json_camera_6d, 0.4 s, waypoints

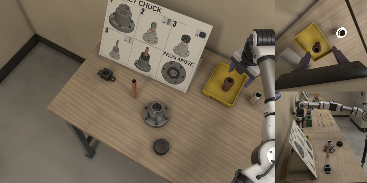R 386 -56 1061, 1 46 89, 60 71 -38, 72. Base. Camera 1040, -1 -46 -89
{"arm": {"position": [0.386, -0.056, 1.061], "rotation": [0.803, -0.530, 0.271, 0.595, 0.710, -0.376], "gripper": 0.072}, "base": [0.000, 0.000, 0.000]}

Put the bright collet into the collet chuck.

{"arm": {"position": [0.453, -0.025, 1.039], "rotation": [0.803, -0.529, 0.275, 0.596, 0.706, -0.382], "gripper": 0.072}, "base": [0.000, 0.000, 0.000]}
